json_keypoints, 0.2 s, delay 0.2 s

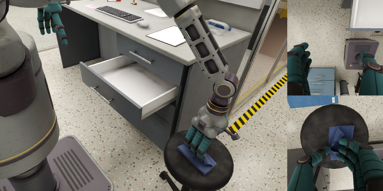R 632 -499 601, -3 1 -100, -100 9 3, 30, tips 0 -33 231, 37 26 234, 0 25 234, -37 22 233. L 420 479 880, 0 0 -100, 0 -100 0, 202, tips 0 120 232, 37 -117 234, 0 -117 234, -37 -117 234. Camera 11 -722 1324, 56 57 -60, 74 -67 6
{"right": {"points": [636.4, -499.8, 720.8, 657.2, -500.9, 600.1, 607.7, -496.5, 601.7], "thumb": [0.0, -32.7, 231.0], "index": [36.8, 25.9, 234.1], "middle": [0.0, 25.3, 234.0], "ring": [-36.8, 21.5, 233.2]}, "left": {"points": [419.9, 478.5, 1000.2, 419.6, 367.7, 880.2, 419.7, 589.4, 880.3], "thumb": [0.0, 119.5, 231.8], "index": [36.8, -116.9, 234.5], "middle": [0.0, -116.9, 234.5], "ring": [-36.8, -116.9, 234.5]}}

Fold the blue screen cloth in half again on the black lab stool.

{"right": {"points": [655.2, -501.9, 735.7, 685.0, -503.6, 615.7, 625.4, -498.3, 615.8], "thumb": [0.0, -35.3, 231.5], "index": [36.9, 32.5, 234.6], "middle": [0.0, 32.9, 234.3], "ring": [-36.9, 32.8, 234.8]}, "left": {"points": [419.7, 478.5, 1000.2, 419.5, 367.8, 880.1, 419.6, 589.5, 880.3]}}
